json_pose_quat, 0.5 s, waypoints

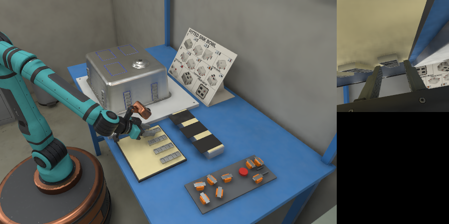R 401 -448 12, 80 -20 -56, 25 97 0, 42. Base. Camera -126 -1105 794, 55 56 -63, 71 -70 0
{"arm": {"position": [0.401, -0.448, 0.012], "rotation": [0.465, 0.109, 0.877, -0.058], "gripper": 0.042}, "base": [0.000, 0.000, 0.000]}

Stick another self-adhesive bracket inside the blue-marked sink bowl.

{"arm": {"position": [0.401, -0.447, 0.011], "gripper": 0.000}}
